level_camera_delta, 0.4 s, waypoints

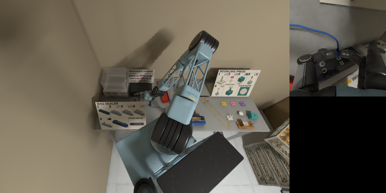R -15 1035 632, -48 84 24, -87 -48 -6, 7, tips 0 -17 158, 30 103 173, 0 13 160, -30 95 176. Base. Head -32 57. Camera 1097, 0 84 54, 100 0 0

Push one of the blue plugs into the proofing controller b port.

R477510504501500502493t500504498i500505497m500494497r500500500 B500500500
